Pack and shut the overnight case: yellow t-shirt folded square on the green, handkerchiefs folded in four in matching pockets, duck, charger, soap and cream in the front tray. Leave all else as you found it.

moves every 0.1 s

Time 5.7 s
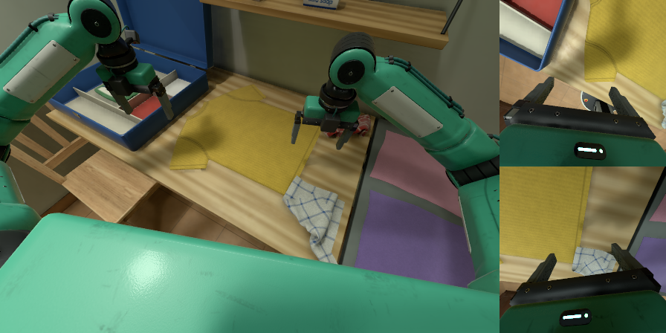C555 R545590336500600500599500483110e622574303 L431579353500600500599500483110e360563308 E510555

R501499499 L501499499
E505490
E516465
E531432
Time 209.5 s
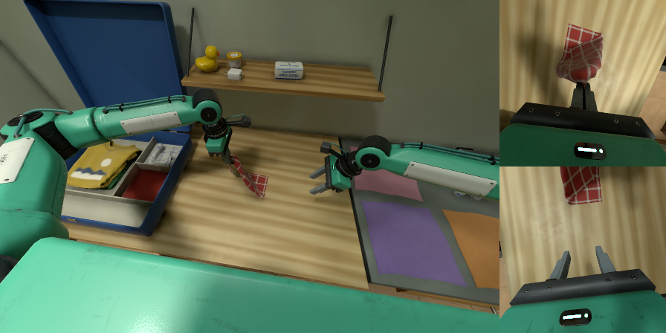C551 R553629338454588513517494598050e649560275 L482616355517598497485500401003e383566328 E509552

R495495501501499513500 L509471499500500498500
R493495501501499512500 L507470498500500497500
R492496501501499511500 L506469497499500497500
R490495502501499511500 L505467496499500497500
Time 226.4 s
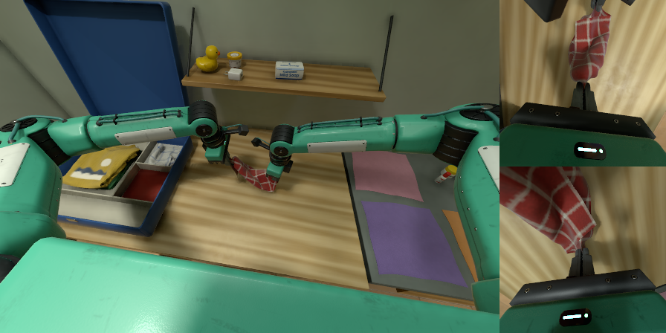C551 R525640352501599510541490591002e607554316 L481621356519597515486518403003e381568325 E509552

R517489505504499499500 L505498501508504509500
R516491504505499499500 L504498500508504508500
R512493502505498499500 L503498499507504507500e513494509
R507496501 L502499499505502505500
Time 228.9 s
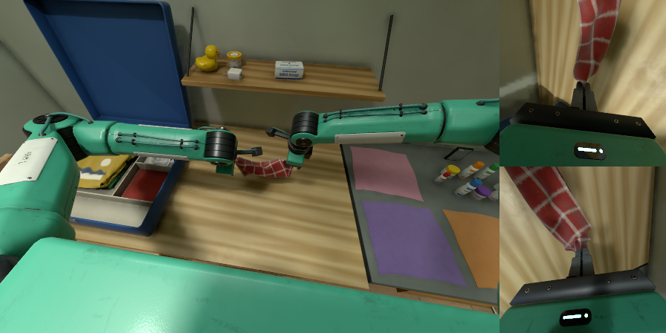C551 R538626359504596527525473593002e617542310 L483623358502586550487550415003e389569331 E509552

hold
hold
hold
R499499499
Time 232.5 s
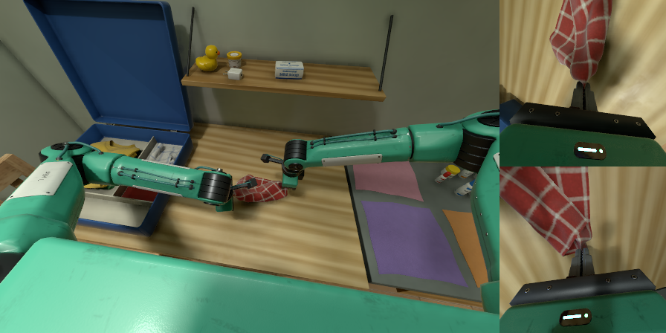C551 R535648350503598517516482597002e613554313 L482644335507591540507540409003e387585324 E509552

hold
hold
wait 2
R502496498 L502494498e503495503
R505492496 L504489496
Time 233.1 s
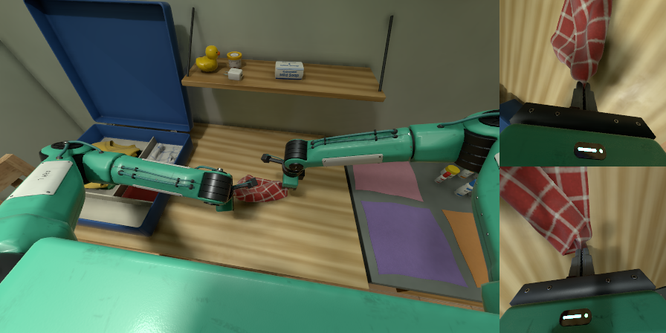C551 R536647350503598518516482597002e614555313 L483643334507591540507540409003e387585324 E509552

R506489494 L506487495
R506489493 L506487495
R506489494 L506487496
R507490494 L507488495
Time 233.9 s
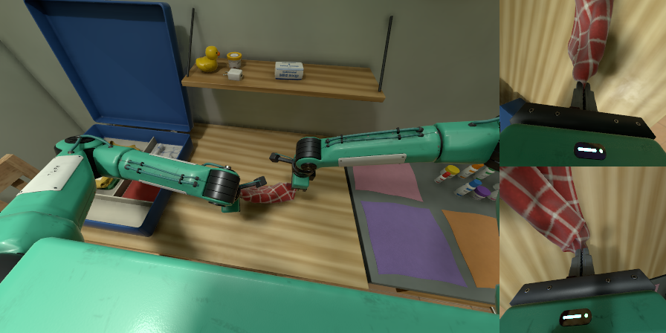C551 R541641345503598518516482597002e621550308 L488635330507591540507540409003e394584329 E509552

R509496490 L511495490
R509497489 L510497489
R509499489 L510498488
R510500488 L510499488499500500500
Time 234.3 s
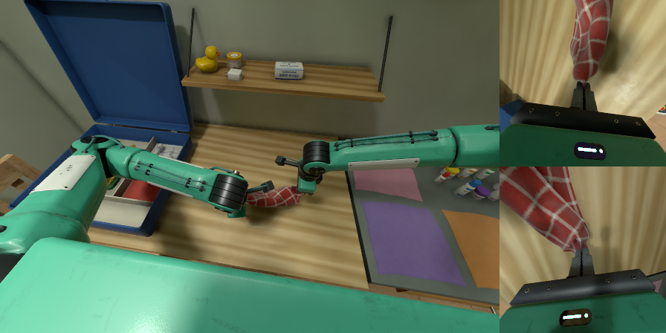C551 R546640340502598518516482597002e625549305 L493633325507591540507540408003e400586331 E509552

R510501487 L510500488498500500500
R509501487 L510500487
R508500489 L508500488499499500500
R507499491 L507500490498500500500
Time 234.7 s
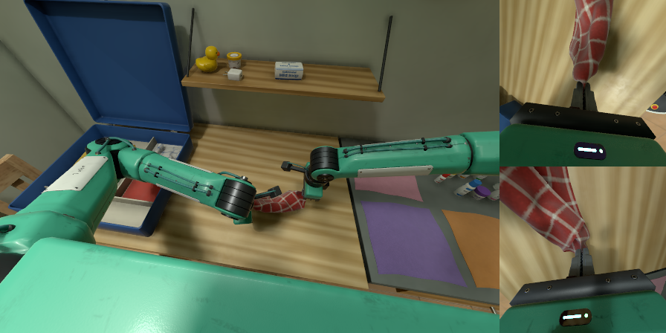C551 R550640335502598518516482597002e629550301 L497634320506592538507537408003e406589332 E509552

hold
R501499498 L501499498
hold
hold
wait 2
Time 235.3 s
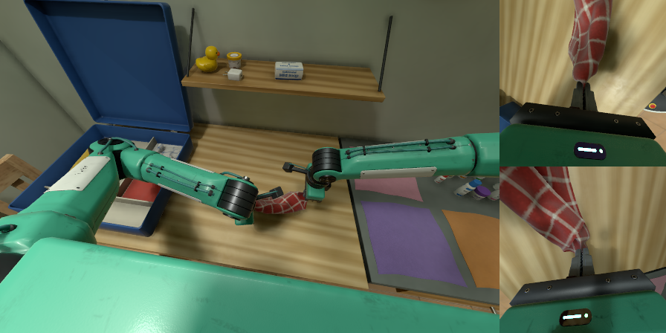C551 R550640335503598517516482597002e630549300 L497634320507593537507536407003e408589333 E509552

R499489500502499500500 L499489500503500501500e505491506
R498478501503499500500e501486498 L499479502505501502500e508484510
R499474500504500499500 L499474503505502502500e508475512
R500476500504500499500 L498476505505502502500e506469512
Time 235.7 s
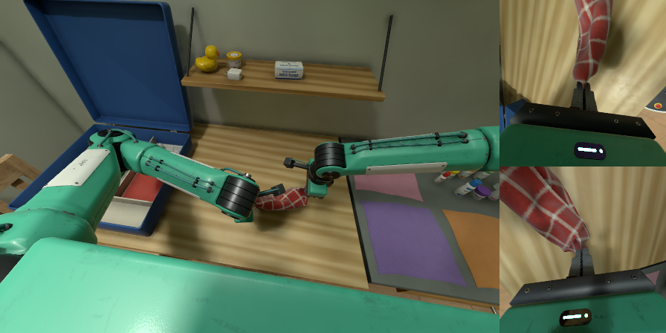C551 R550633335503598521515478596002e631544299 L497626321505591542504542409003e410583336 E509552

R500481502505500499500 L497481508506502502500e504475508
R499486505505500499500 L497487512505502502500e497483504
R498491509505500499500 L496492518505502502500
R497492514506500499500 L496494523506502502500
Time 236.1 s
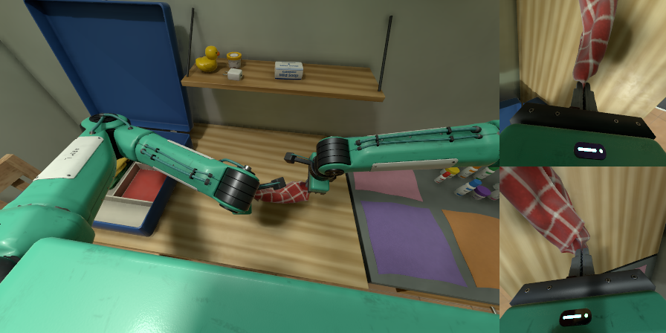C551 R550627338504596528515472595002e631541299 L496621326504587548500548413003e410574339 E509552

R497493517507500499500 L495495525506503501500
R497494518507500499500 L494496526506503501500
R497496519506500499500 L494498525506502501500
R497498519506500499500 L495499524505502501500
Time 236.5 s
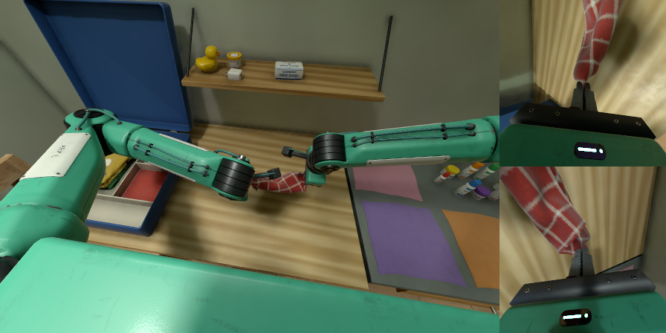C551 R549625346505593537515463592002e629541301 L494619338504583556496556417003e404570338 E509552

R497499519505500499500 L495501525505502501500
R497500519505500499500 L495502525504501501500
R497501518506500499500 L497502524504501500500
R498502518506500499500e494501506 L497502523504501500500
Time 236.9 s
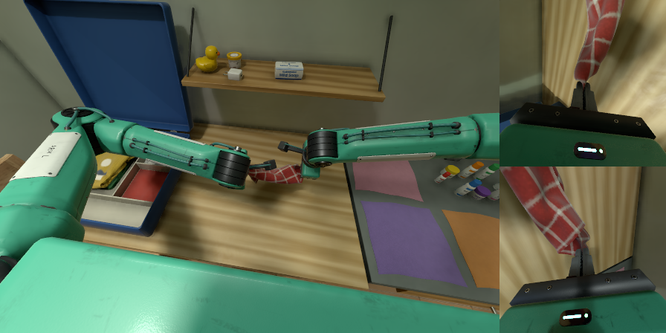C551 R548625354507590544514456588002e626543303 L492620349504580560493560421003e400569336 E509552

R498501516505500499500 L497503521505502501500
R498500513505500499500 L497503516504502501500
R498500506 L498501509
R499499502502500500500 L500499502501500500500
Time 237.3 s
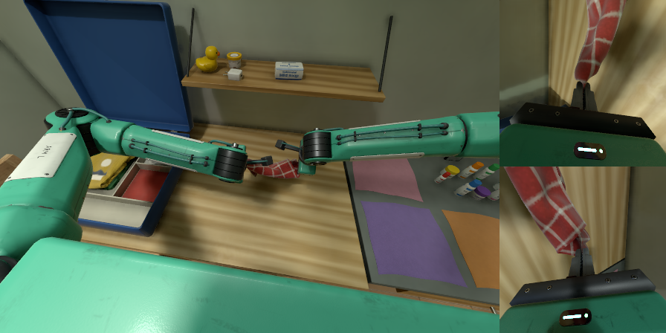C551 R547626360508587549513450586002e624543305 L491622356505577564491564424003e398568335 E509552

hold
L500499499
hold
hold
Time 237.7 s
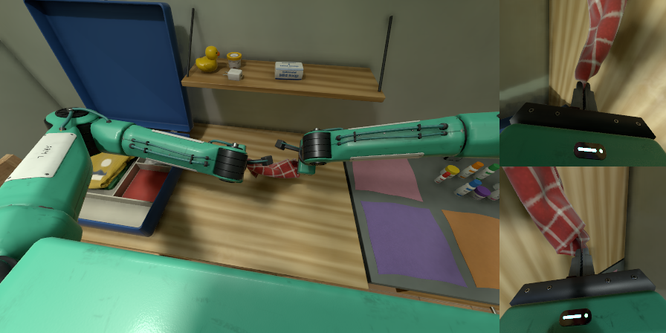C551 R547626360508586550514449585002e624543305 L491622356505577564491564424003e398568335 E509552

hold
hold
hold
hold
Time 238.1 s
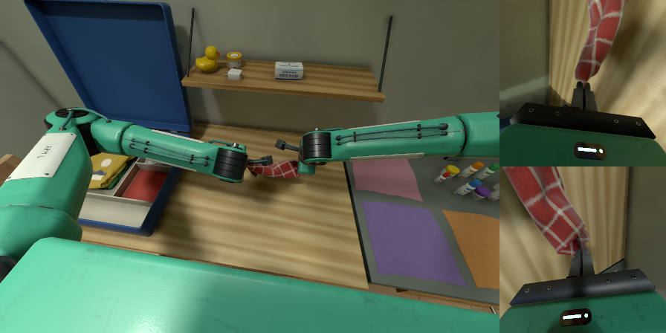C551 R547626360508586550514450585002e624543305 L491622356505577564491564424003e398568335 E509552

hold
hold
hold
hold
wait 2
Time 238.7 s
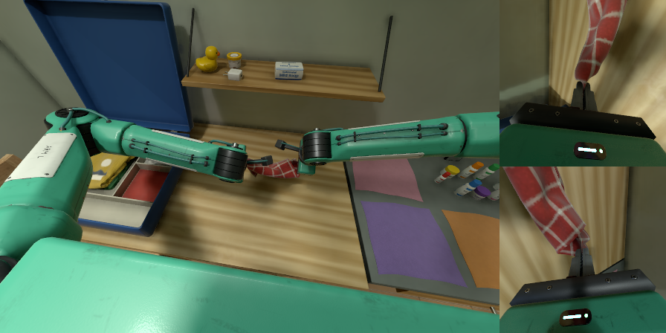C551 R547626360508586550514450585002e624543305 L491622356505577564491564424003e398568335 E509552

R498509499
R497519500499500500500
R495523500
R494523500
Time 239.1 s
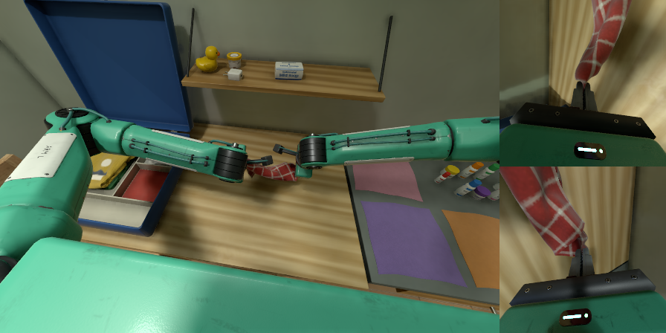C551 R545633361508587549514451586002e622548307 L491622356505577564491564424003e398568335 E509552

R492524499499500501500
R490525498e488516508
R489525499e486515509
R488524499500499500500 Le501497501
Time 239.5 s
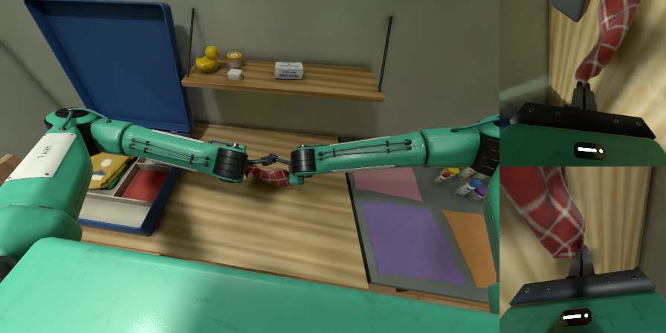C551 R542643360507588548514452586002e617555310 L491622356505577564491564424003e398568335 E509552

R492518497499500500500
R495511495499500500500 L500499497
R499505494498500500500 L499503492
R501502492498500500500 L499506488501499499500
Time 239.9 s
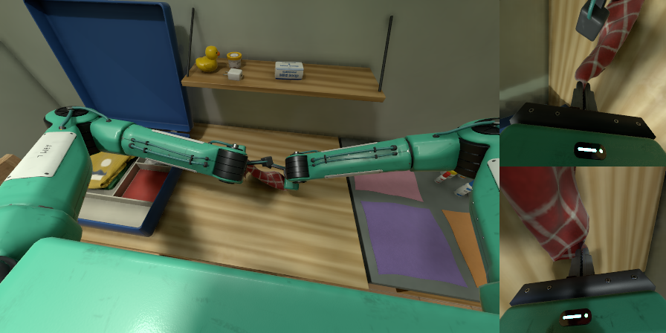C551 R539650359507588546514453587002e615558312 L491622355505577564491564424003e398568335 E509552

R502500490498500501500 L498509484
R503500490497500501500 L498510481
R503500491497500500500 L498510481499500500500
R502500491497500500500 L498510482499499500500
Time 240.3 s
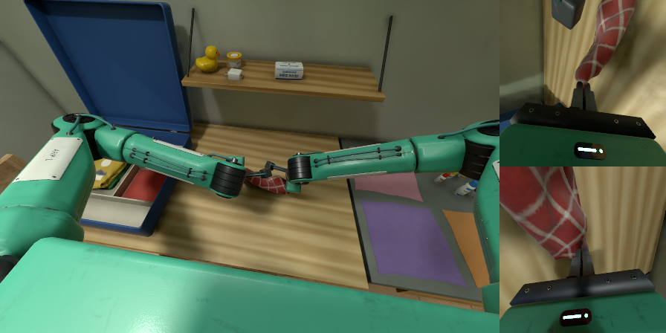C551 R540650356506590543514457589002e616558311 L490626349505576565492565424003e398572335 E509552

R501500491 L498510483499499500500
R501500492498500500500 L499508484499499500500
R501500493497500500500 L499508484498499500500
R501500493497500501500 L499509485498499499500e502506499
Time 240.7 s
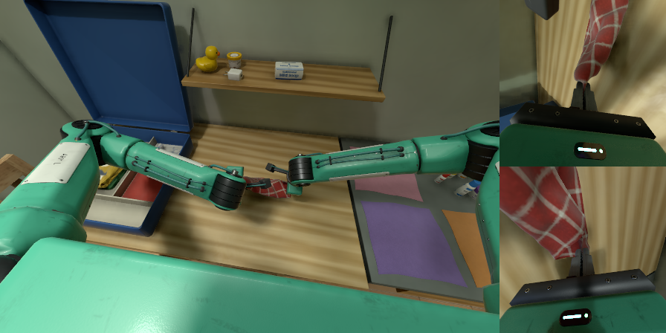C551 R541651352506592539515461591002e617558310 L489631341504578563494563422003e400577334 E509552

R501500493497500501500 L499510485498499499500
R502500493497500501500 L500510484497499500500
R502500492497500500500 L500510484496499500500
R502500492496500500500 L500511485496499500500
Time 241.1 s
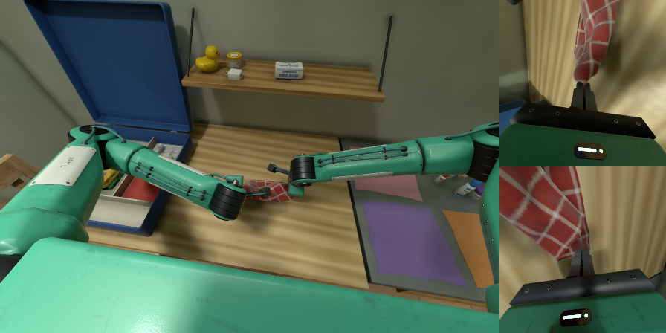C551 R541651350505594535515465592002e619558309 L489636335504581559496559420003e401580333 E509552

R501500492496500501500 L500512485496499500500
R501499492496500501500 L500513485496499500500
R500499490496500501500 L500514485495499501500
R500499490496500500500 L500515485495499501500
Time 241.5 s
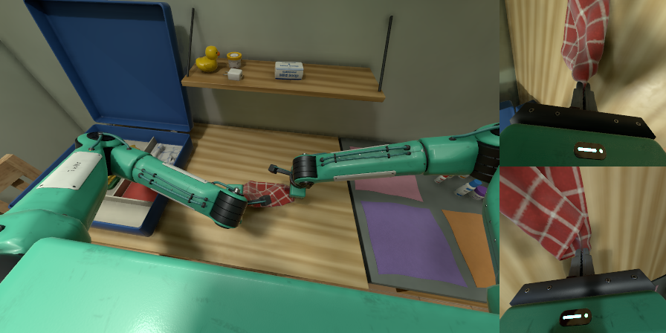C551 R542651347504595530515470594002e620557308 L489641329503584555497555416003e402585332 E509552

R500499491496499500500 L500514487494499500500
R500499493497499501500 L500511490494499500500
R500499496498500501500 L500506494
hold
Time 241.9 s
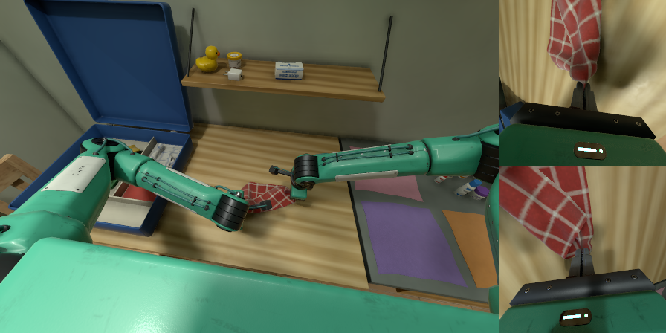C551 R542651343503597525515475596002e621557308 L489647325501588547497547412003e403588331 E509552

hold
hold
L499502498e500498501
L499505497500500500514
L499504497500500500508
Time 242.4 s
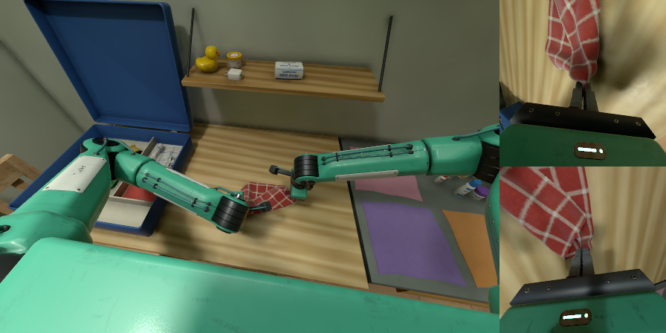C551 R542651343503597524515476596002e621557308 L489648324501588547497547412016e403588331 E509552

L500501498500500500507
hold
hold
hold
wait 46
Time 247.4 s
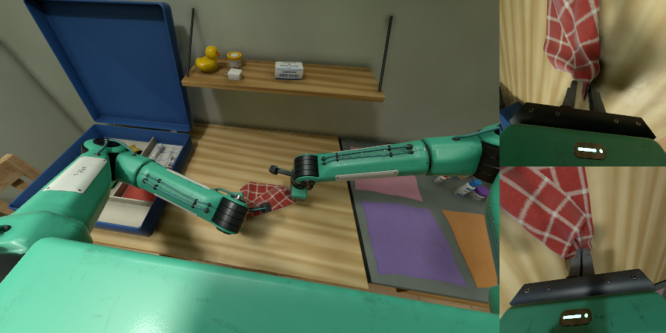C551 R542651344503597524515476596002e621557308 L489648324501588547497547412023e403589331 E509552

L500500499500500500511
hold
hold
hold
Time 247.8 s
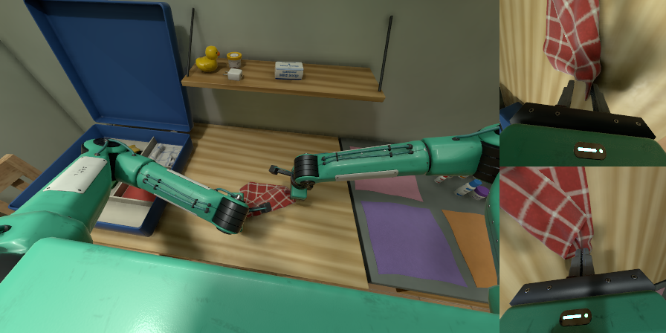C551 R542651344503597524515476596002e621557308 L489648324501588547497547412034e403589331 E509552

L500499499500500500514
hold
L499498499
L499492498497501500500
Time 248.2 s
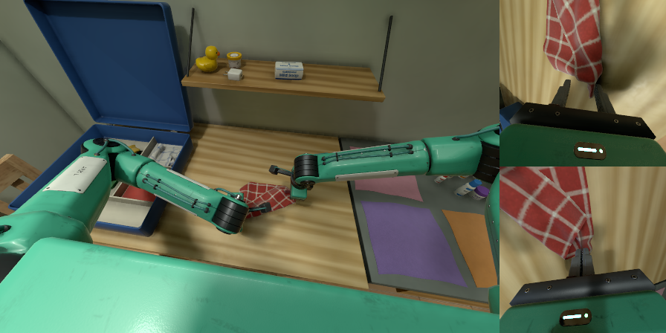C551 R542651343503597524515476596002e621557308 L489648324501588547497547412048e403589331 E509552

L499484497493501500500
L499477495491501500500
L500474496489502500500
L503480504489503500500
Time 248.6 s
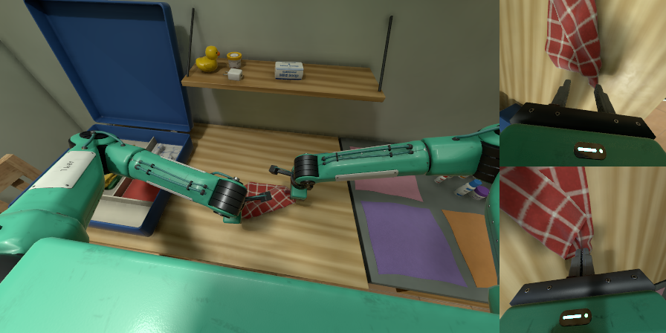C551 R542651344503597524515476596002e621557308 L489639323503594533495534406048e400583332 E509552

L506488515489503500500
L509493523489503500500
L510496527489503500500
L511501525490503501500
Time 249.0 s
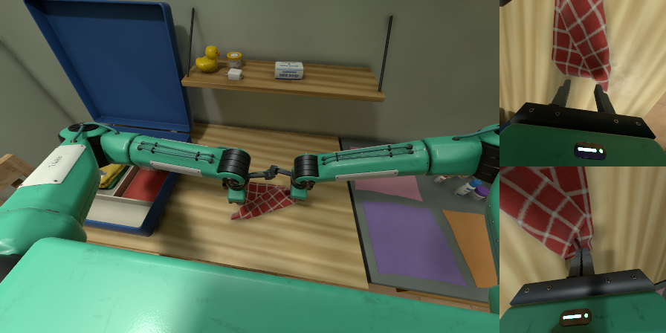C551 R542651343503597524515476596002e621557308 L493637333503598517490517402048e399578333 E509552

L512505523492502501500
L513509522493502501500e514499506
L513512522493502501500
L512513520492503501500
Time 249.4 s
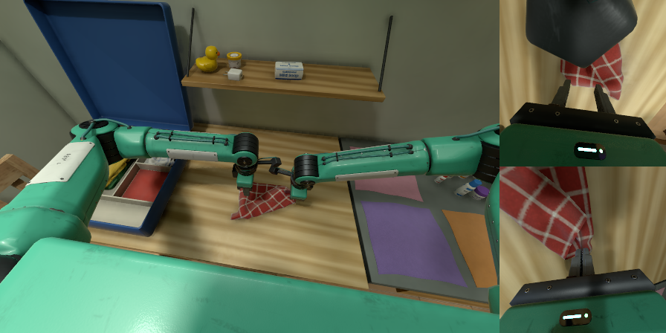C551 R542651343503597524515476596002e621557308 L498641343502600505487505401048e404577336 E509552

L508512515493502501500
L505506508496501501500
hold
hold
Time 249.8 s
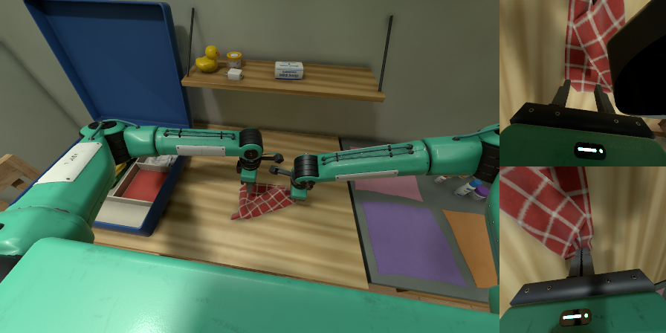C551 R542651343503597524515476596002e621557308 L500644346500600499485499401048e408579337 E509552

hold
L500507502
L502514505
L503517505
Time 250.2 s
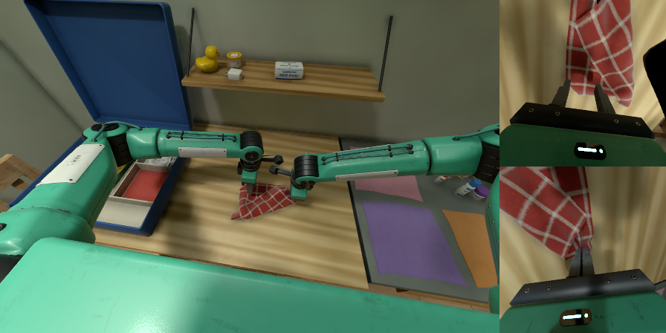C551 R542651343503597524515476596002e621557308 L501648348500600500485500401048e409580336 E509552

L502516504
L501515502
L501513501
L501511500
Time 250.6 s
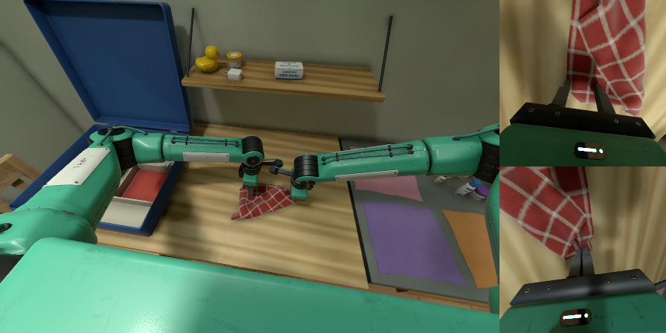C551 R542651343503597524515476596002e621557308 L502654349500600500485500401048e411583336 E509552

L500508499
L500505499
L500502500
L500502500
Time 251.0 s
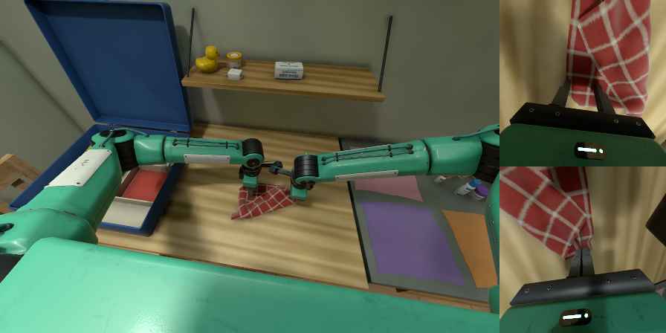C551 R542651344503597524515475596002e621557308 L502656349500600500485500401048e411585336 E509552

L500502500500500500493
hold
hold
hold
L500502499500500500497
